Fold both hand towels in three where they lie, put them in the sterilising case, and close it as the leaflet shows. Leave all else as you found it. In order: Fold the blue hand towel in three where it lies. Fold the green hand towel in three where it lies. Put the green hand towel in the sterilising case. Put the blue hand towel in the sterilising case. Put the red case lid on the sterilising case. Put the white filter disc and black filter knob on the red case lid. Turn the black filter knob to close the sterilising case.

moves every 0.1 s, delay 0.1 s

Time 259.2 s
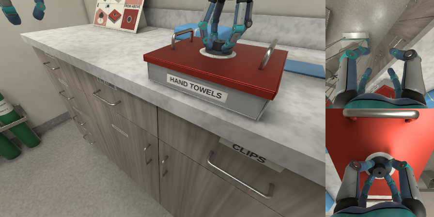C539 R529521335500600500401500484040t500473624i526500623m500526623r473500623e590477297 L430507325500600500431500572060t500537623i537500623m500463623r463500623e377448276 E500539

Rr498500500
hold
hold
R500498499500478500500
R500498499500457500500
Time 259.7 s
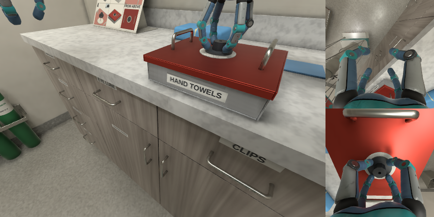C539 R529521335500600500408500462044t500472623i529500623m500529623r472500623e590477297 L430507325500600500431500572060t500537623i537500623m500463623r463500623e377448276 E500539

R500498499500450500500
R500498499500449500500
R500498499500449500500
R500499499500449500500
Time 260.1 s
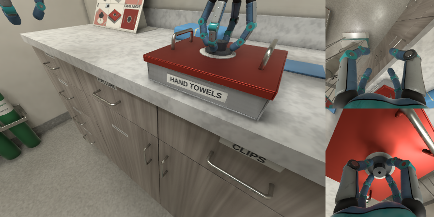C539 R529520335500600499451500413044t500472623i529500623m500529623r471500623e590475297 L430507325500600500431500572060t500537623i537500623m500463623r463500623e377448276 E500539

R500499499500449500500
R501499499500449500500
R500498499500449500500
R500498499500449500500
